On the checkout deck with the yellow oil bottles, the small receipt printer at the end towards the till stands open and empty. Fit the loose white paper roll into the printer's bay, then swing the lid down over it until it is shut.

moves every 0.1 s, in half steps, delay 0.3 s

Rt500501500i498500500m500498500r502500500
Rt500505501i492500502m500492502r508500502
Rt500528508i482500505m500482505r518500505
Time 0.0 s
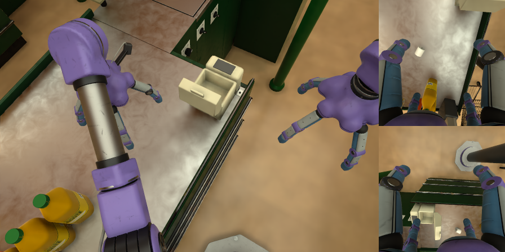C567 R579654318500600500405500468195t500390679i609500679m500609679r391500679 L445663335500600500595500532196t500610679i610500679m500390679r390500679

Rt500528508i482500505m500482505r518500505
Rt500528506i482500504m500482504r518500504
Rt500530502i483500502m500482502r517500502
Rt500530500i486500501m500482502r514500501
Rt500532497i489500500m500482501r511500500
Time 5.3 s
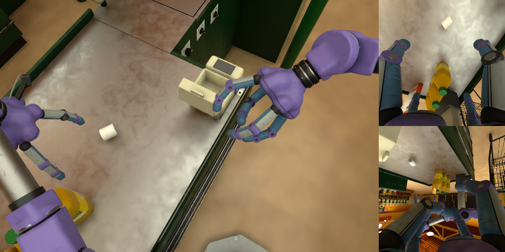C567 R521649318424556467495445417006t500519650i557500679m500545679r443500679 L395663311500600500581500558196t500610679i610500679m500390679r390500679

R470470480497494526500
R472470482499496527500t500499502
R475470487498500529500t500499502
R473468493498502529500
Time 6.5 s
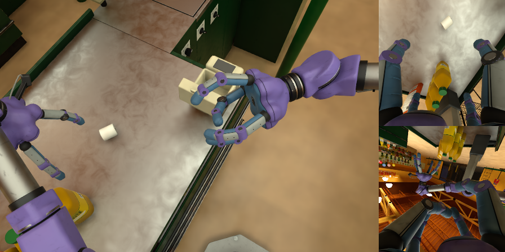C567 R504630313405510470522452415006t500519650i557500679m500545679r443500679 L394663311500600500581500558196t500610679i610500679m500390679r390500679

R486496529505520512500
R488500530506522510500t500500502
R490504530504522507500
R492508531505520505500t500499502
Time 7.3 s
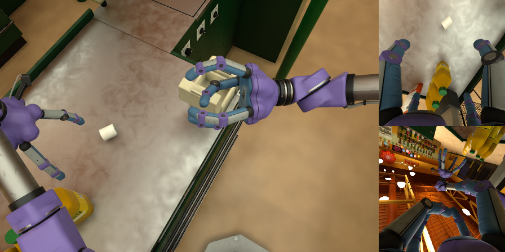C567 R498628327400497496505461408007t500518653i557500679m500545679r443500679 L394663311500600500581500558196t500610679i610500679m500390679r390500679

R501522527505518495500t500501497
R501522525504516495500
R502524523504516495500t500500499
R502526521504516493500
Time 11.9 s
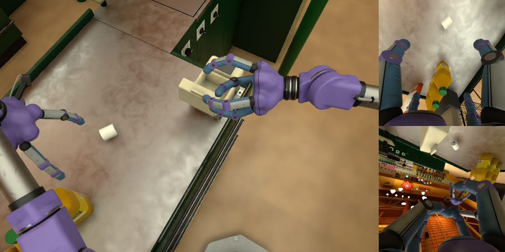C567 R511654344405527514475454415006t500519651i557500679m500545679r443500679 L394663311500600500581500558196t500610679i610500679m500390679r390500679

R498508493499496498500
R499506496498496499500t500500501
R499504496499496498500
R499502496t500500502
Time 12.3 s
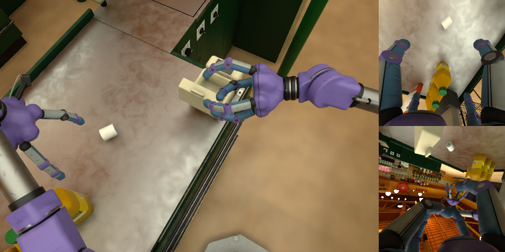C567 R510656342405529509477452415006t500519650i557500679m500545679r443500679 L394663311500600500581500558196t500610679i610500679m500390679r390500679

L499500502
Rt500499502
Rt500499502
hold
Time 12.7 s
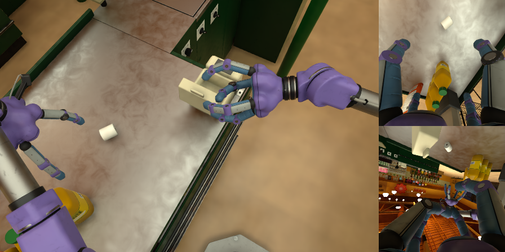C567 R510656342405530508478452415006t500519652i557500679m500545679r443500679 L394663311500600500581500558196t500610679i610500679m500390679r390500679

Rt500501498
Rt500501497
R496498501506496502500t500501497
R487494503514492502500t500500498
R481492503518490503500
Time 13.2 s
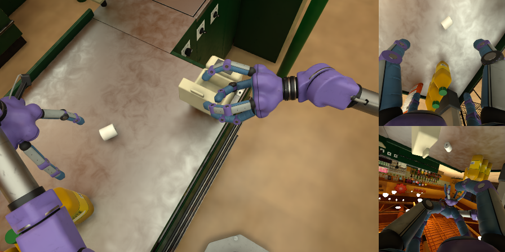C567 R510656342405530508478452415006t500519651i557500679m500545679r443500679 L394663311500600500581500558196t500610679i610500679m500390679r390500679

R474494503518490501500
R470496502518490501500
R466496503518490501500t500500501
R460496504521490499500
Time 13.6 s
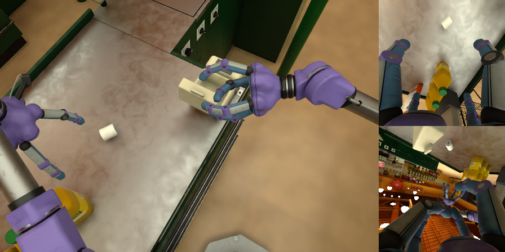C567 R508655342404528505484460410006t500519649i557500679m500545679r443500679 L394663312500600500581500558196t500610679i610500679m500390679r390500679

R454496502521490498500t500500502
R449496503521492498500
R445500506522492496500t500499502
R438502506522490494500t500499502
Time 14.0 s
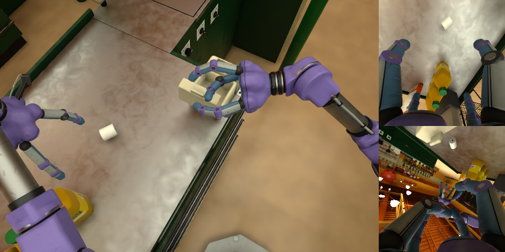C567 R500654343404528501491474404006t500519650i557500679m500545679r443500679 L394663311500600500581500558196t500610679i610500679m500390679r390500679

R430506506523490492500
R424514506525492490500t500501498
R417522507528492489500t500501497
R409532506529490485500t500501497
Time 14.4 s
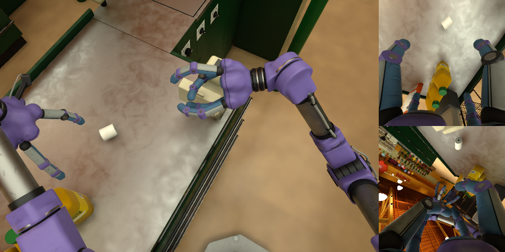C567 R488654344405531499498491400007t500518653i557500679m500545679r443500679 L394663311500600500581500558196t500610679i610500679m500390679r390500679

R403542507530490481500
R402552509529490479500t500500499
R406560510529490477500
R414570512530490475500
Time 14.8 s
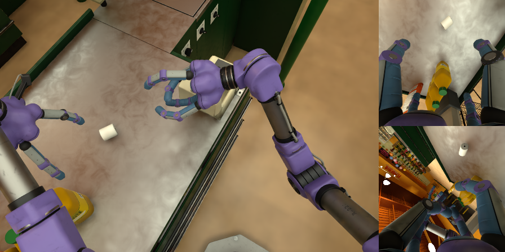C567 R469660345408540498506511401006t500519650i557500679m500545679r443500679 L394663311500600500581500558196t500610679i610500679m500390679r390500679

R420576513528490474500t500500501
R427584511525490476500
R431588508525490476500t500500502
R435592503522492479500
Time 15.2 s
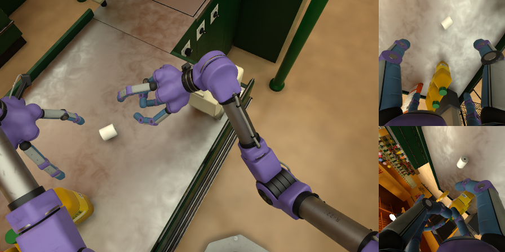C567 R448676348418557500521530407006t500519650i557500679m500545679r443500679 L394663311500600500581500558196t500610679i610500679m500390679r390500679

R438596498518494480500t500499502
R444598493517494482500t500499502
R447598490517494484500
R456592488514496487500t500501498
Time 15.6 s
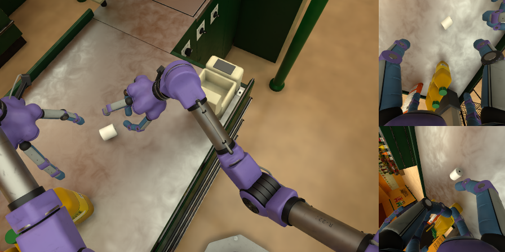C567 R436693348426568503533539414006t500519652i557500679m500545679r443500679 L394663311500600500581500558196t500610679i610500679m500390679r390500679

R464578488511496489500t500501497
R479552492508498492500t500501497
Rt500500498
R501506502
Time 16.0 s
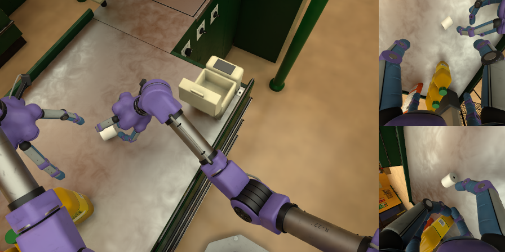C567 R424714345435576506543543421006t500519651i557500679m500545679r443500679 L394663311500600500581500558196t500610679i610500679m500390679r390500679

hold
hold
R501500502t500500501
hold
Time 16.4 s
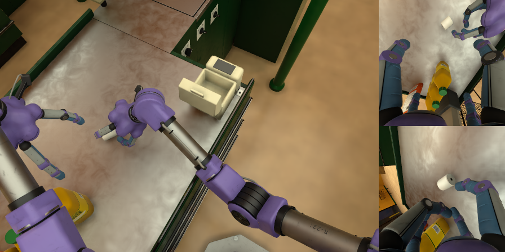C567 R423717345436577508544544422006t500519649i557500679m500545679r443500679 L394663312500600500581500558196t500610679i610500679m500390679r390500679

R501500502t500500502
R501500502
Rt500499502
Rt500499502
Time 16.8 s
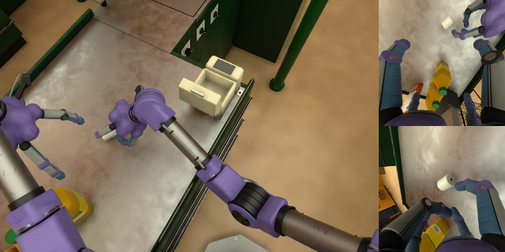C567 R423717345436577508544544422006t500519651i557500679m500545679r443500679 L394663311500600500581500558196t500610679i610500679m500390679r390500679

hold
Rt500501498
R496506501t500501497
R480526505505500495500t500501497
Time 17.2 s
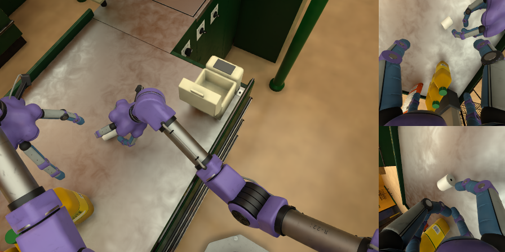C567 R423717345436577508544544422007t500518653i557500679m500545679r443500679 L394663311500600500581500558196t500610679i610500679m500390679r390500679

R465546507509502488500
R457556507513502483500t500500499
R459556507515502481500
R466548510516502479500
R473538507515502481500t500500501
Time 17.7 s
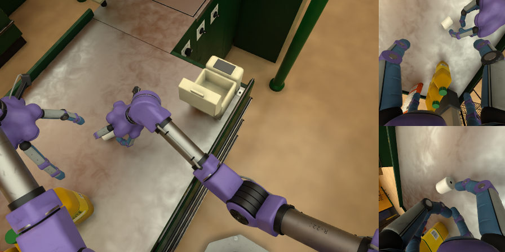C567 R417725347442581512547545424006t500519650i557500679m500545679r443500679 L394663311500600500581500558196t500610679i610500679m500390679r390500679

R478532506511500489500
R484528506t500500502
R492516506
Rt500499502
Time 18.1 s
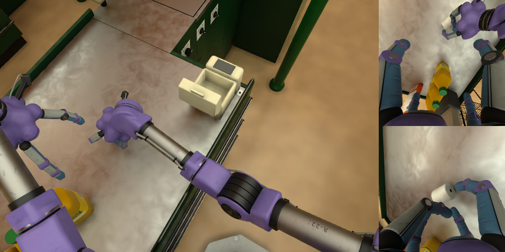C567 R412734348452585520552546427006t500519650i557500679m500545679r443500679 L394663311500600500581500558196t500610679i610500679m500390679r390500679

R500500500t500499502
hold
Rt500501498
Rt500501497
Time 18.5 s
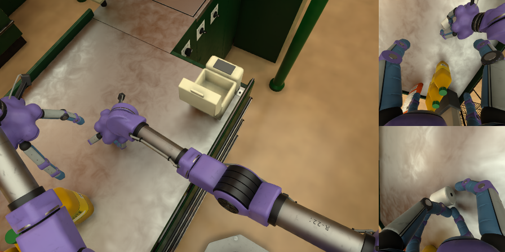C567 R410737349453586521552546428007t500519652i557500679m500545679r443500679 L394663311500600500581500558196t500610679i610500679m500390679r390500679

Rt500501497
R499500498
Rt500500499
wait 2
Rt500500501
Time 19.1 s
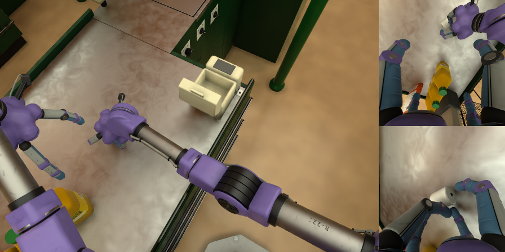C567 R410737349453586521552546428006t500520650i557500679m500545679r443500679 L394663311500600500581500558196t500610679i610500679m500390679r390500679

Rt500503501i494501503m500497503r506501503
Rt500506507i488503508m500500508r512502508
Rt500507509i483504510m499490509r517503510
Rt500508506i478504507m499489508r522503507
Ri483503502m499487503r517502503
Ri489502500r511501500
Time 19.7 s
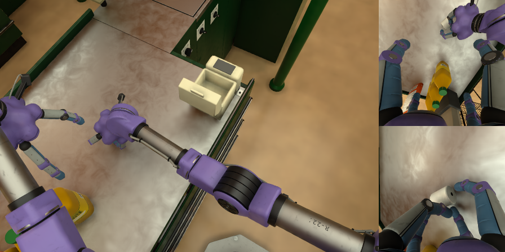C567 R410737349453586521552546428003t500524655i552502685m500546684r448501685 L394663311500600500581500558196t500610679i610500679m500390679r390500679

Rt500501499i491501499m500498500r509500499
Rt500501499i490501498m500496500
Rr510500498
Ri489502498m500493499r513500497
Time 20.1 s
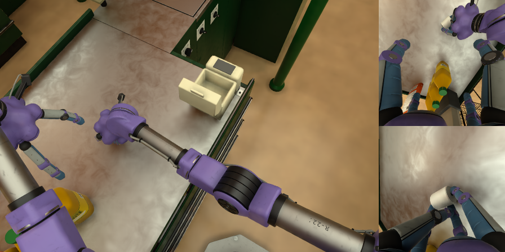C567 R410737349453586521552546428000t500529659i540504691m499537690r460503691 L394663311500600500581500558196t500610679i610500679m500390679r390500679

Rt500501499i488502497m500493498r514500497
R502494499i487502497r514500496
R505482497i483502496
R513464499i484502496m500493499r515500496
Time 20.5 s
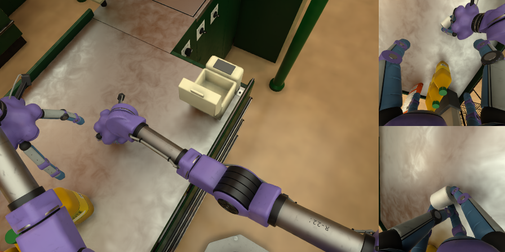C567 R410736349453585521552546428000t500528660i540504691m499538691r462503691 L394663311500600500581500558196t500610679i610500679m500390679r390500679

R526448505497500503500t500501499i482501496m500494499
R537440510496500505500i481500495m500492498r514501497
R542436513496500505500t500501499i480500495
R540440513495500505500i479500495m501490498r516501496
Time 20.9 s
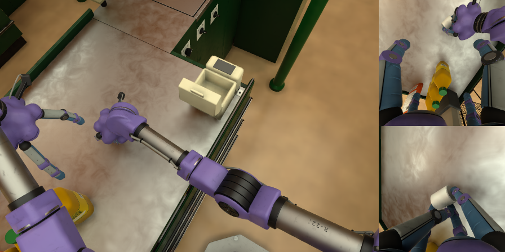C567 R413730349452585520552546428000t500528660i540507691m499538691r463503690 L394663311500600500581500558196t500610679i610500679m500390679r390500679

R532450511495500505500i478500494r519501495
R521466508i476500493m501490498r520501495
R510484503m501488497r521501494
Rt500501499i475500493r522501494
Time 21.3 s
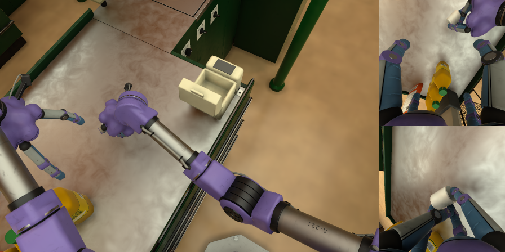C567 R421719351449584518550547427000t500528660i539506691m499537691r462503691 L394663311500600500581500558196t500610679i610500679m500390679r390500679

Ri473501492m501487497r523501493
Ri472501491m501487497r524501493
R501498502i470501491m501486496r525501492
R518486517496508499500t500501499i469501490r526501492
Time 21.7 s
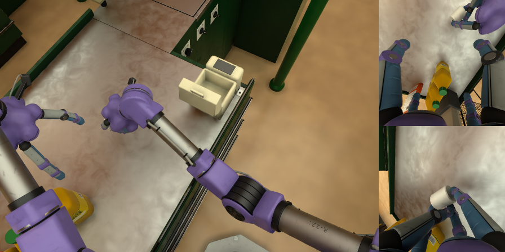C567 R422716351448584518549546426000t500528660i539505691m499536690r462503691 L394663311500600500581500558196t500610679i610500679m500390679r390500679

R538472537490516497500i468502490m501485496r527502492
R556460554486522496500i467502489m501485496r528502491
R564454563485526496500i466502488m501484496r529502491
R567448566483526495500i465502488r530502490
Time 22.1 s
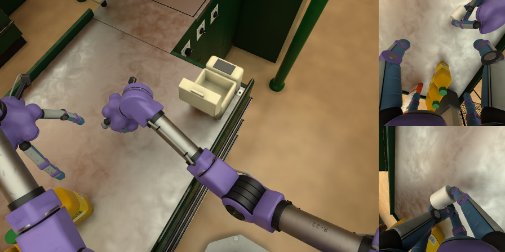C567 R425714354449584518547544424000t500528660i539504691m499535690r463502691 L394663311500600500581500558196t500610679i610500679m500390679r390500679

R569450566483526495500i464502487m501483495r531503490
R570452569483528495500i463503487r532503489
R570456571483528495500t500501499i462503486m501482495r533503489
R569460573485528496500i461503485m501482495r534503488
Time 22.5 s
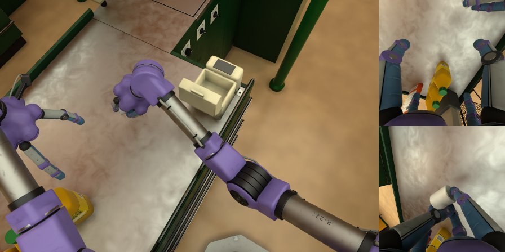C567 R440703369455588517530532410000t500527661i538504691m499535690r462503691 L394663312500600500581500558196t500610679i610500679m500390679r390500679

R571464573486528496500i460503485r535503488
R573472574486528496500i459503484m501481494r536503487
R575478576488528499500i458503483r537503487
R575486576489528501500i457503483m501480494r538504486
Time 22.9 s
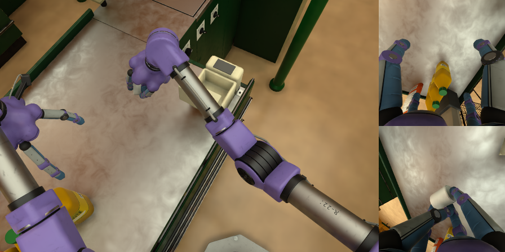C567 R454695382461591515514522403000t500527661i538504691m499535690r463503691 L394663312500600500581500558196t500610679i610500679m500390679r390500679

R575494574492528500500i456504482r539504486
R581500561492528500500i455504482m502480494r540504485
R585502546490530497500i454504481m502479494r541504484
R588508520489530495500i453504480
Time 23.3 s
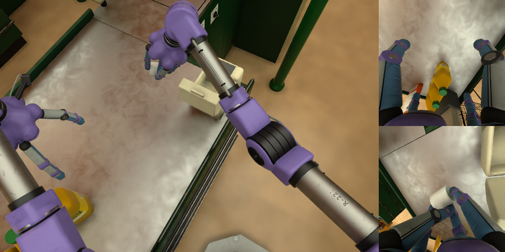C567 R472692400465592515491512401000t500527661i538504691m499534690r462503691 L394663312500600500581500558196t500610679i610500679m500390679r390500679

R584510496489528493500i452504479m502478493r542504483
R582512474490526491500i451504479r543504483
R576512463488524491500i450504478m502477493r544504482
R572514455488522491500i449504477
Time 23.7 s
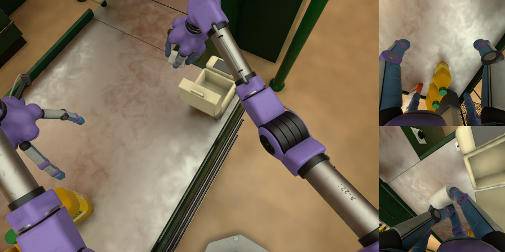C567 R488693405469594515473506404000t500527661i538505691m499534690r463503691 L394663312500600500581500558196t500610679i610500679m500390679r390500679

R570514455489522489500i448504477r545505481
R565520458489518489500m502476492r546505480
R556528463489514489500r547505480
R540536474490508491500r547505479
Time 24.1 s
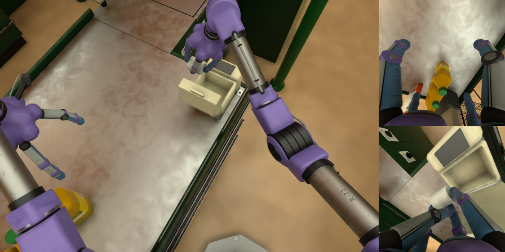C567 R504695397477596514456502410000t500527661i538505691m499534690r463503691 L394663311500600500581500558196t500610679i610500679m500390679r390500679

R523538483491504494500m502475492r548505479
R510528492i448505477r549505478
Rr549505478
Rm501474491r550505477
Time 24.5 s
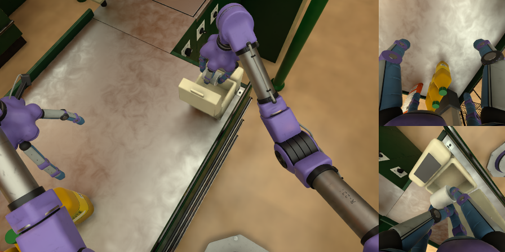C567 R515701390484598510448500415000t500527661i538505691m499534690r464503690 L394663311500600500581500558196t500610679i610500679m500390679r390500679

hold
Rm501473491
R499506502501496498500
R497522503499488496500
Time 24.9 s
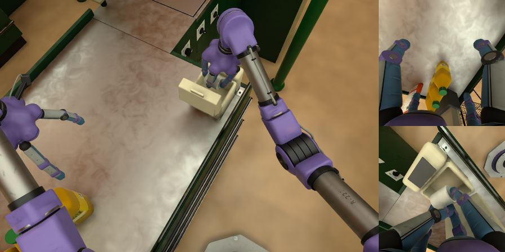C567 R516704390485599508448499415000t500527661i538505691m499534690r464503690 L394663311500600500581500558196t500610679i610500679m500390679r390500679

R495538505500482494500
R495550505500480494500m501472490
R497556503502484494500
R499558502501490496500r550506477
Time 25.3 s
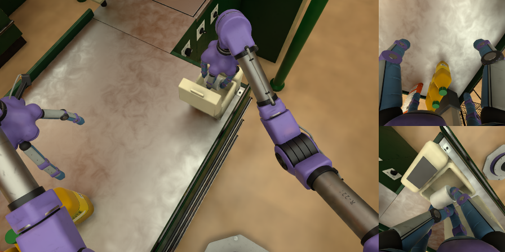C567 R515708390488599506454500411000t500527661i538505691m499534690r464503690 L394663312500600500581500558196t500610679i610500679m500390679r390500679

R500552500m501471490
R500540500i448505477
R500524500
R500510500
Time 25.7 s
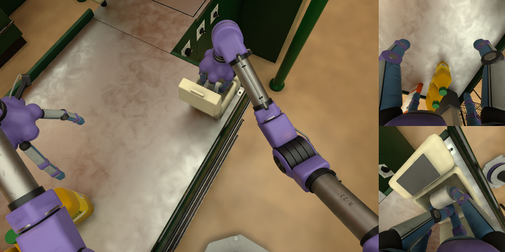C567 R515720391490599505462501408000t500527661i538505691m499534690r464503690 L394663312500600500581500558196t500610679i610500679m500390679r390500679

Rm501470489
hold
Ri448506477
Rt500501500i473504491m500498500r526504491
Ri519500502m500499500r481500502
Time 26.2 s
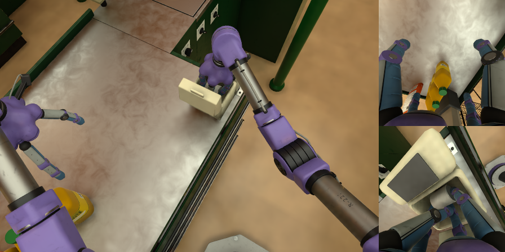C567 R515723391490599506462501408000t500527661i538505691m499534690r464503690 L394663311500600500581500558196t500610679i610500679m500390679r390500679

Rm500499500
Ri519498502r481499502
R500500500t500499500i519498500r481498501
Ri518495500r481496501
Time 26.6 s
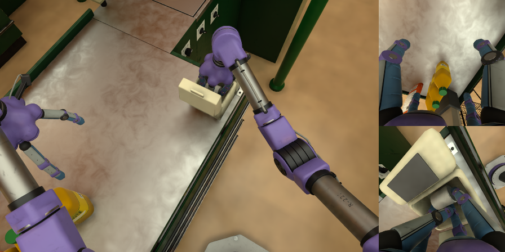C567 R515723391490599506462501408000t500528661i549506692m499537691r456504692 L394663311500600500581500558196t500610679i610500679m500390679r390500679

Ri517492500r481493501
Ri514489500r481492500
Ri509489500r483491500
Ri508493500r489492500
